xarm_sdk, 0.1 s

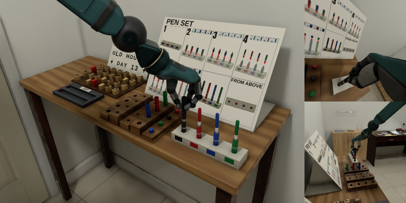R 656 -208 919, 7 5 -100, 90 -44 4, 3, tips 18 35 125, 24 54 126, 6 52 123. Camera 323 -692 1257, 39 78 -48, 88 -48 -7
arm.set_servo_cartesian([656.0, -207.6, 918.5, 177.6, -4.3, 63.9])
arm.set_gripper_position(26)
arm.move_thumb(18.1, 34.9, 124.6)
arm.move_index(23.6, 54.1, 126.4)
arm.move_middle(5.7, 51.6, 123.1)

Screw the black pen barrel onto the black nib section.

arm.set_servo_cartesian([656.7, -200.6, 918.3, 176.8, -0.8, 68.7])
arm.set_gripper_position(0)
arm.move_thumb(20.3, 48.7, 120.4)
arm.move_index(20.9, 42.8, 122.1)
arm.move_middle(5.7, 49.3, 122.0)
